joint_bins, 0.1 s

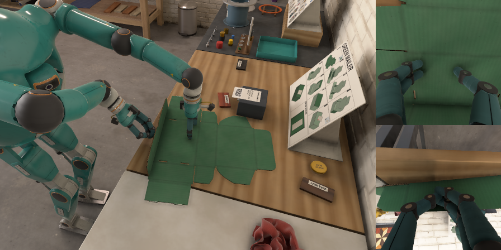R joints 110 41 -102 118 40 -77 25, 519 -43 51, 67 0 -74, 0 100 0, 0, tips 0 -1 142, 12 1 144, -12 -1 144. L joints 103 13 -75 20 -92 82 -57, 653 51 19, 1 1 -100, 8 -100 0, 60, tips 0 39 145, 12 -38 146, -12 -38 146. Torso joints 432. Base. Camera 775 -666 742, -13 71 -70, 98 20 1

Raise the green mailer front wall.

128 128 128 124 129 131 125 1 128 128 128 128 128 128 128 128 128 128 128 129 127 127 128 128 122 128 128 128 128 128 128 128 128 128 128 128 128 128
